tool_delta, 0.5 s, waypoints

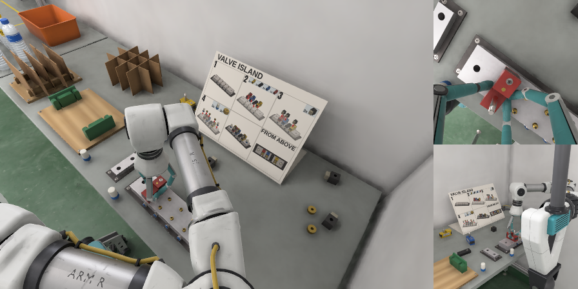R -161 639 375, -8 100 5, 81 10 -58, 18, tips 0 -30 198, 0 7 196, -8 7 195. Base. Camera 696, 2 75 66, 100 -2 0

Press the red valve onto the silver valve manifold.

R500502510494499501507t500536489i475478484m526482485 B500500500
